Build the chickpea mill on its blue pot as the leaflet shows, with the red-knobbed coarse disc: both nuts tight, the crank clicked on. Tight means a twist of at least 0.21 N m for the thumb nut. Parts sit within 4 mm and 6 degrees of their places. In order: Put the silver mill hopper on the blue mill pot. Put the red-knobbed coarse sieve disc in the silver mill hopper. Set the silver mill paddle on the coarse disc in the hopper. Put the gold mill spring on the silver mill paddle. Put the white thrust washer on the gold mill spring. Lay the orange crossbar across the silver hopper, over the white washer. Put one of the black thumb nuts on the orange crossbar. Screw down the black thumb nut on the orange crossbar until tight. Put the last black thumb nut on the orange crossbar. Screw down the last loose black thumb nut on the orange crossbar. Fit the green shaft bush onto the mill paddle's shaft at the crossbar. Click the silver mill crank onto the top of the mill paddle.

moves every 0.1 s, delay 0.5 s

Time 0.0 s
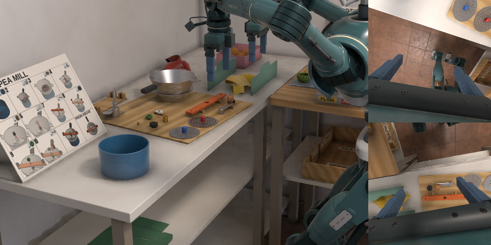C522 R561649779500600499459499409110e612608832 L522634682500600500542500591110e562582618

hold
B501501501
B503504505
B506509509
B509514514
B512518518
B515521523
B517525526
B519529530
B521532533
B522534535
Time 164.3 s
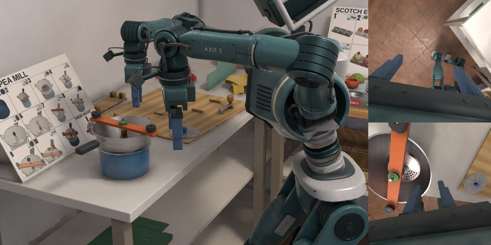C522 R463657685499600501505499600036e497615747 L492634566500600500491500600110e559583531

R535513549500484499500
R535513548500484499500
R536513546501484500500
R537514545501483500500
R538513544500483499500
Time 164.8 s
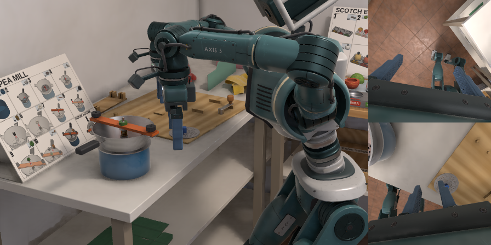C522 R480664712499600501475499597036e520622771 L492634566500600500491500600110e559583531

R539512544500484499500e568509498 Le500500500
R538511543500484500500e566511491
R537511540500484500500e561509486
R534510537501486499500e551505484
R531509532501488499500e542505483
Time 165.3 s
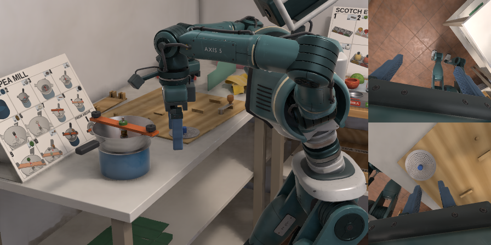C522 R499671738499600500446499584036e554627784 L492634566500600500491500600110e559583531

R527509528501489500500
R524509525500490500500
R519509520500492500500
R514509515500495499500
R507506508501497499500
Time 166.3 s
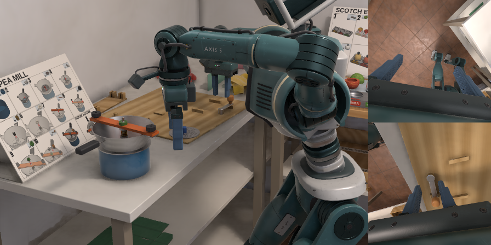C522 R528682770499600500417500555036e603632772 L493635566500600500491500600110e559582530

R498531500e499504501
R498534500e499506501
R499528500500501501500
R499518500
R499510500
hold
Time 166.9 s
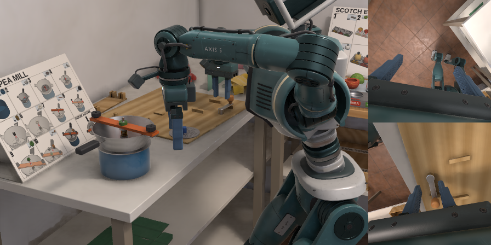C522 R528685771499600500416499555036e604632772 L492634566500600500491500600110e559582531

hold
hold
R501500500500500500464
hold
R500500500
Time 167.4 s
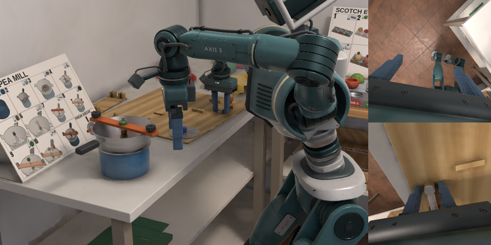C522 R528698771499600500417499556036e603633772 L492634566500600500491500600110e559582531

hold
hold
hold
R500497500
R500491500
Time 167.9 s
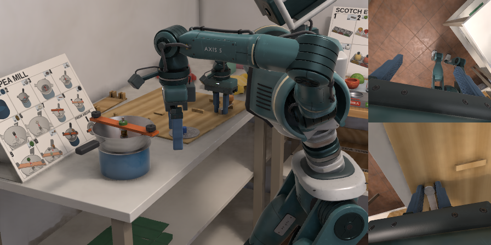C522 R528698771499600500417499556022e603633772 L492634566500600500491500600110e559582531

R501483500
R501474500e504500498
R502476500e503501498
R501488500
hold
hold
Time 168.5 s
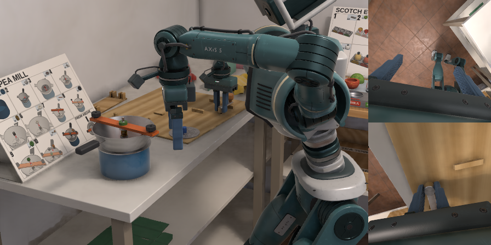C522 R528696771498600500417499556021e603633772 L492634566500600500491500600110e559582531

hold
R489491489
R477482476
R466481466e459499522
R461484460e447498524
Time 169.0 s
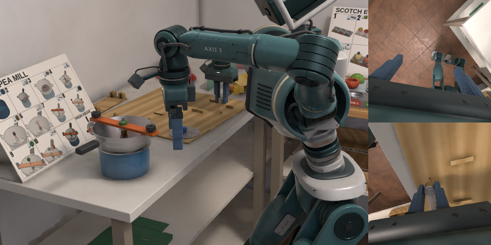C522 R528688771499600500417499556021e604633771 L492634566500600500491500600110e559582531

R458484456e436495522
R458484454e430492517
R458484453e427490510
R459486452
R459485452
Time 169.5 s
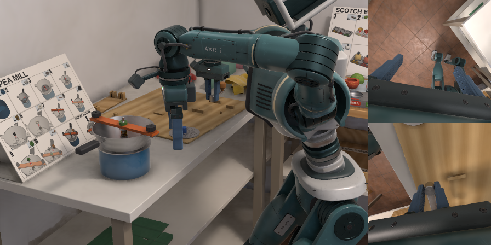C522 R518682760499600500417499556021e594632777 L492634566500600500491500600110e559582531

R461486453
R463485452
R463483450
R464483450e440485468
R463483448e444483463
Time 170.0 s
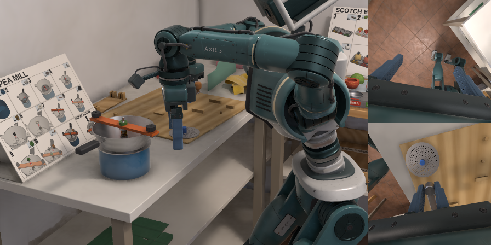C522 R496673734499600501417499556021e556628784 L492634566500600500491500600110e559582531

R466483448
R468483448
R469483448
R471484450
R475486455
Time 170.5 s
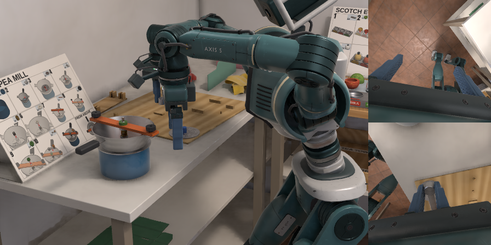C522 R476665707499600501417499556021e520621771 L492634566500600500491500600110e559582531

R479489462
R482495469
R484499473
R488504480
R492506485
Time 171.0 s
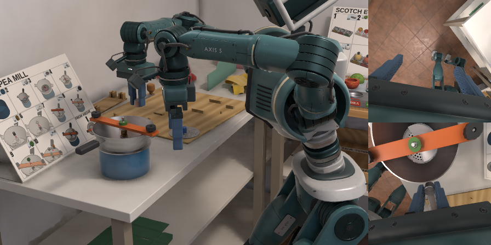C522 R460656679499600500417499556021e497614747 L492634566500600500491500600110e559583531

R496504492500500500500
R498501498
hold
hold
hold
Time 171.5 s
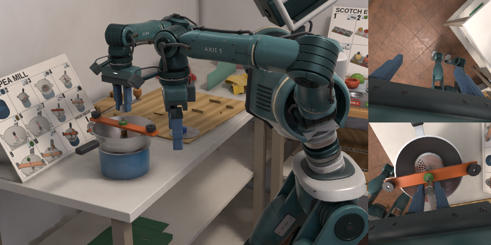C522 R452655664499600500417499556021e489612729 L492635566500600500491500600110e559583531

hold
R501501501
R501503501
R501504501
R500504500500498500500
R500504500500492500500
R500505500500485500500
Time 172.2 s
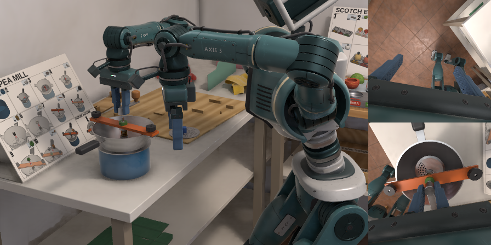C522 R452655662499600500417499556021e489612727 L492634566500600500491500600110e559583531

R500505501500482500500
R500504501500481500500
R500502500500481500500
R499500500500482500500e500497499
R499499500500489500500
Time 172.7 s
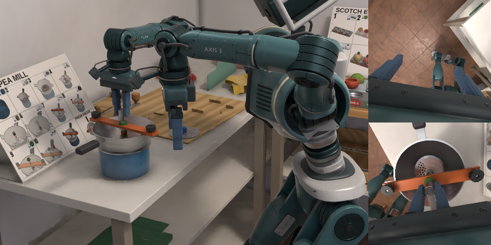C522 R452657663499600500414499552021e489613728 L492634566500600500491500600110e559583531

R500499500
hold
hold
R500503500
R500506500
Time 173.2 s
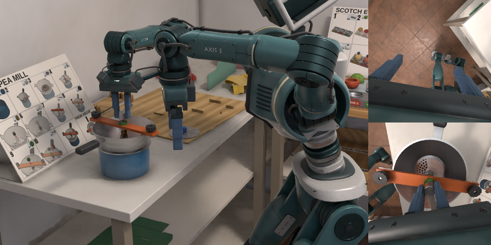C522 R452659663499600500402499519021e489614728 L492634566500600500491500600110e559583531

R500507500
R500505500
R500504500
R500505500
hold
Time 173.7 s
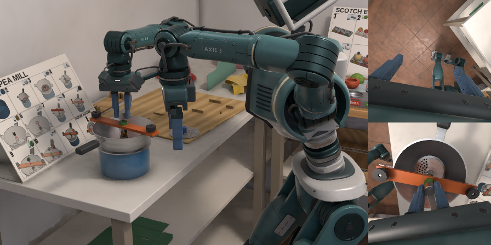C522 R452659663499600500401499516021e489614728 L492634566500600500491500600110e559583531

hold
R499502501
R499500501
R499498501
R500496500
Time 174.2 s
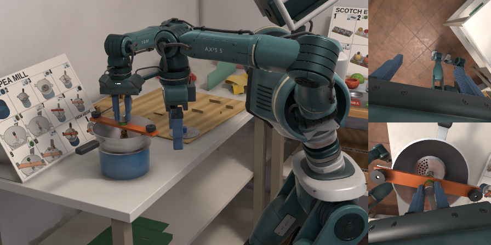C522 R452661663499600500401499516021e489615728 L493634566500600500491500600110e559582531

R500496500
hold
hold
R500499500
R500501500500500500514
R500501500500500500513
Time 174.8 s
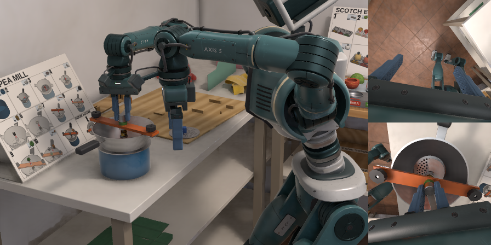C522 R452661663499600500401499516021e489615728 L492635566500600500491500600110e559583531

hold
hold
R501498500
R503485500
R506472500500500500526
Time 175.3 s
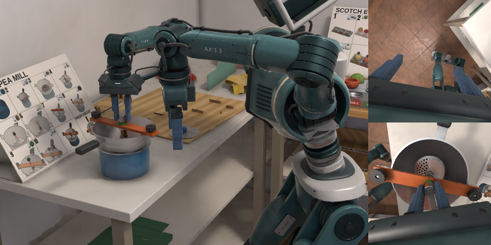C522 R452661663499600500401499516027e489615728 L492634566500600500491500600110e559582531

R515470499
R525476498
R535482497
R543485496
R548486496
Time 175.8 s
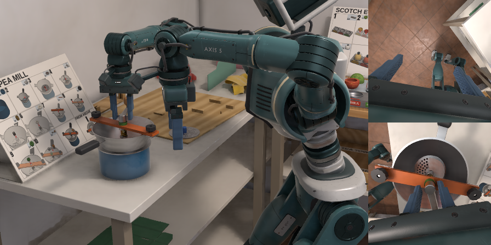C522 R452659663499600500401499516034e489614728 L492635566500600500491500600110e559583531

R547486496
R545487496
R542488496e505487502
R537490496
R532491496
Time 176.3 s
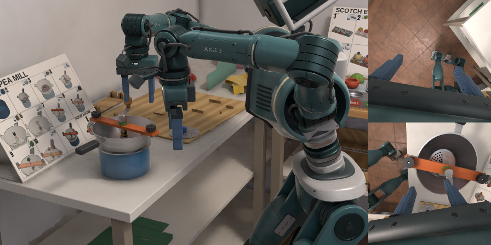C522 R467646662499600500401499516060e491608732 L492635566500600500491500600110e559583531

R526494496
R520495497
R511497498
hold
R500500500
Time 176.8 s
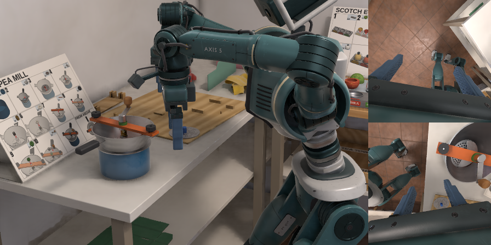C522 R490640660498600500401498516060e494602734 L492634566500600500491500600110e559582531

hold
hold
hold
hold
hold
